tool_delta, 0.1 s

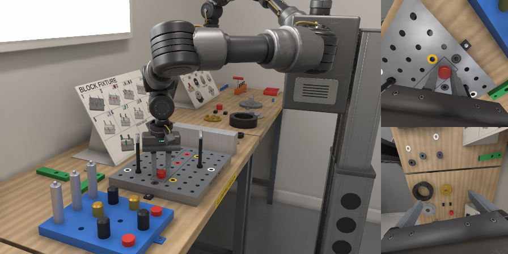R 92 202 1580, 0 100 0, -97 0 24, 110. L -78 462 958, 0 100 0, -99 0 -14, 29. Base. Camera 514, 1 32 95, 100 -3 0

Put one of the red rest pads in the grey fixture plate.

R500500500 L500500507500500500488
